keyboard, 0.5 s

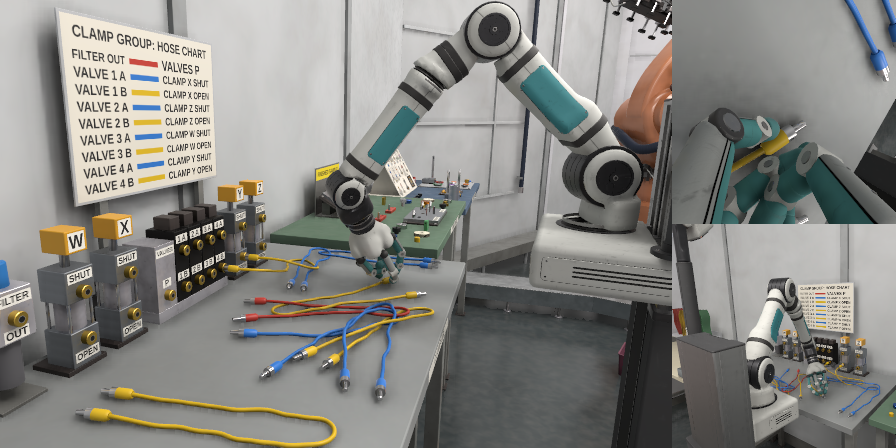R 121 367 1131, 40 84 37, 83 -17 -53, 26, tips 0 -20 146, -20 7 93, 12 16 146, -13 18 147, 12 4 124. Base. Camera 393, 0 22 98, 100 -1 0

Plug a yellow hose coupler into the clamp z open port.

> f6
